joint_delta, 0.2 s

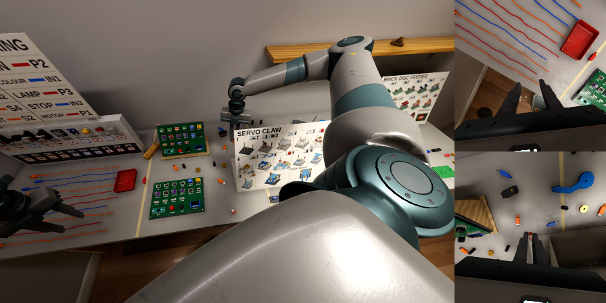R joints 93 59 -115 110 90 -67 -87, 520 -345 106, -7 8 -99, -69 -73 -1, 12. L joints 98 61 -119 118 -97 69 73, 505 354 127, 0 0 -100, 27 -96 0, 50. Torso joints 778. Base. Head -33 54. Camera 117 -41 693, 49 -32 -81, -55 -84 0

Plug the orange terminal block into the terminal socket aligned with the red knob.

R500392505508486485346488 L500501500501499499501500 B500500500
